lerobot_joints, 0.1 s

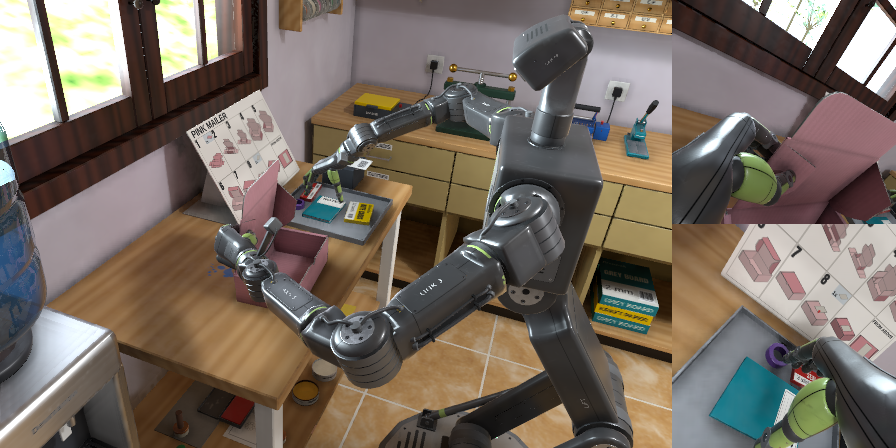R joints 83 61 -102 95 53 -47 58, 554 -340 885, 0 0 -100, 100 -10 0, 95, tips 15 -9 124, 21 100 126, 4 102 125, -12 102 121, -28 99 105. L joints 57 46 -73 86 -10 8 146, 602 87 993, 12 -94 -32, -98 -5 -21, 2, tips 14 -40 123, 18 -56 125, 4 -56 124, -13 -55 122, -27 -57 109. Torso joints 437. Base. Camera 141 1022 1644, 22 -83 -52, -96 -29 5
{"right_j1.pos": 83.4, "right_j2.pos": 61.3, "right_j3.pos": -102.3, "right_j4.pos": 95.3, "right_j5.pos": 52.8, "right_j6.pos": -47.4, "right_j7.pos": 57.6, "right_grip.pos": 99, "right_thumb_x.pos": 15.2, "right_thumb_y.pos": -8.8, "right_thumb_z.pos": 124.1, "right_index_x.pos": 20.9, "right_index_y.pos": 100.5, "right_index_z.pos": 125.9, "right_middle_x.pos": 4.1, "right_middle_y.pos": 101.8, "right_middle_z.pos": 125.4, "right_ring_x.pos": -12.3, "right_ring_y.pos": 102.4, "right_ring_z.pos": 121.4, "right_little_x.pos": -27.9, "right_little_y.pos": 99.2, "right_little_z.pos": 104.7, "left_j1.pos": 57.2, "left_j2.pos": 46.0, "left_j3.pos": -73.1, "left_j4.pos": 85.8, "left_j5.pos": -10.4, "left_j6.pos": 8.5, "left_j7.pos": 145.9, "left_grip.pos": 2, "left_thumb_x.pos": 14.1, "left_thumb_y.pos": -39.6, "left_thumb_z.pos": 123.0, "left_index_x.pos": 18.5, "left_index_y.pos": -56.1, "left_index_z.pos": 124.8, "left_middle_x.pos": 3.5, "left_middle_y.pos": -56.1, "left_middle_z.pos": 123.7, "left_ring_x.pos": -12.7, "left_ring_y.pos": -55.1, "left_ring_z.pos": 122.2, "left_little_x.pos": -27.1, "left_little_y.pos": -56.7, "left_little_z.pos": 108.5, "t1.pos": 437.1, "forward.pos": 0.0, "left.pos": 0.0, "turn_left.pos": 0.0}

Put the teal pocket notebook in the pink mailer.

{"right_j1.pos": 83.4, "right_j2.pos": 61.3, "right_j3.pos": -102.3, "right_j4.pos": 95.4, "right_j5.pos": 52.8, "right_j6.pos": -47.5, "right_j7.pos": 57.7, "right_grip.pos": 99, "right_thumb_x.pos": 15.4, "right_thumb_y.pos": -8.1, "right_thumb_z.pos": 124.2, "right_index_x.pos": 20.9, "right_index_y.pos": 102.3, "right_index_z.pos": 126.0, "right_middle_x.pos": 4.2, "right_middle_y.pos": 102.0, "right_middle_z.pos": 125.4, "right_ring_x.pos": -12.3, "right_ring_y.pos": 102.6, "right_ring_z.pos": 121.4, "right_little_x.pos": -27.9, "right_little_y.pos": 99.3, "right_little_z.pos": 104.6, "left_j1.pos": 57.2, "left_j2.pos": 46.0, "left_j3.pos": -73.4, "left_j4.pos": 85.8, "left_j5.pos": -10.4, "left_j6.pos": 8.3, "left_j7.pos": 146.1, "left_grip.pos": 0, "left_thumb_x.pos": 16.9, "left_thumb_y.pos": -66.4, "left_thumb_z.pos": 110.1, "left_index_x.pos": 19.6, "left_index_y.pos": -39.0, "left_index_z.pos": 116.9, "left_middle_x.pos": 4.5, "left_middle_y.pos": -49.1, "left_middle_z.pos": 119.7, "left_ring_x.pos": -11.8, "left_ring_y.pos": -49.2, "left_ring_z.pos": 119.6, "left_little_x.pos": -27.1, "left_little_y.pos": -56.6, "left_little_z.pos": 108.5, "t1.pos": 437.0, "forward.pos": 0.0, "left.pos": 0.0, "turn_left.pos": 0.0}
